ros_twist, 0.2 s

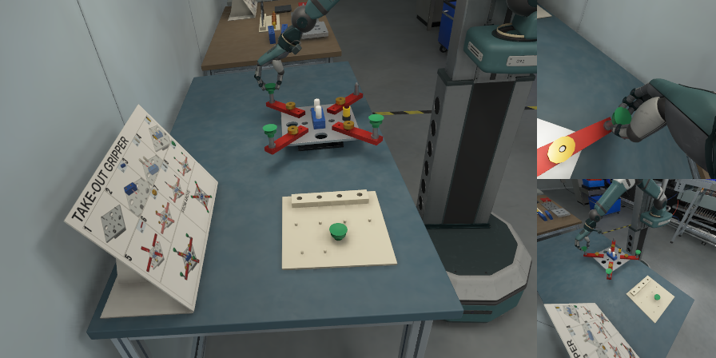R -16 -708 132, 1 -4 -100, -14 -99 4, 28, tips 16 25 124, 25 68 125, 6 68 125. Base. Camera 1185 -547 642, -79 -14 -59, -9 99 -11

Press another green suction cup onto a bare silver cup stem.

twist: {linear: {x: 0.000, y: -0.003, z: -0.001}, angular: {x: 0.00, y: 0.00, z: 0.00}}
gripper: {position: 0.013}
thumb: {thumb_x: 0.000, thumb_y: 0.000, thumb_z: 0.000}
index: {index_x: 0.000, index_y: 0.000, index_z: 0.000}
middle: {middle_x: 0.000, middle_y: 0.000, middle_z: 0.000}
cmd_vel: {linear: {x: 0.000, y: 0.000}, angular: {z: 0.00}}
